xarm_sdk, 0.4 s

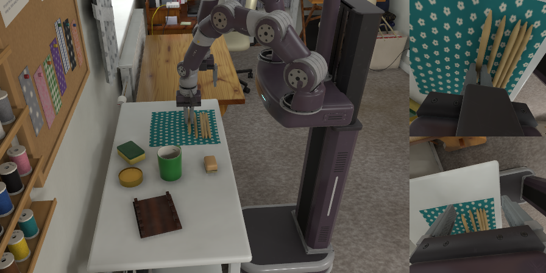R 341 -258 111, -1 0 -100, -100 1 1, 94. L 408 -97 32, 1 0 -100, -100 1 -1, 10. Base. Camera 434 1219 833, -6 -83 -56, -100 7 -1
right.set_servo_cartesian([340.8, -258.4, 110.6, 179.5, 0.0, -90.4])
right.set_gripper_position(850)
left.set_servo_cartesian([407.6, -96.9, 32.2, -179.3, -0.3, -90.6])
left.set_gripper_position(95)
base.move(0.0, 0.0, 0.0)

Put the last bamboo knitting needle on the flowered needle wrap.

right.set_servo_cartesian([333.3, -250.7, 97.6, 179.5, -0.1, -90.4])
right.set_gripper_position(488)
left.set_servo_cartesian([406.5, -95.5, 24.3, -179.3, -0.2, -90.6])
left.set_gripper_position(4)
base.move(-0.2, 0.1, 0.0)
